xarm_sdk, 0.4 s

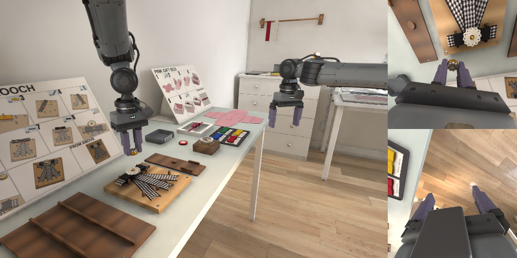R 463 12 74, 0 0 -100, 0 -100 0, 94. L 354 583 65, 0 0 -100, -49 87 0, 26. Base. Camera -258 500 344, 93 -16 -34, -17 -98 -1
right.set_servo_cartesian([463.3, 11.9, 74.3, -180.0, 0.0, 0.0])
right.set_gripper_position(850)
left.set_servo_cartesian([354.4, 583.0, 64.9, 179.8, 0.0, -150.8])
left.set_gripper_position(234)
base.move(0.0, 0.0, 0.0)

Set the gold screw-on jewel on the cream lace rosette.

right.set_servo_cartesian([463.2, 11.9, 74.3, -180.0, 0.0, 0.0])
left.set_servo_cartesian([314.2, 578.9, 63.4, 179.8, 0.0, -141.5])
left.set_gripper_position(185)
base.move(0.0, -0.1, 0.0)
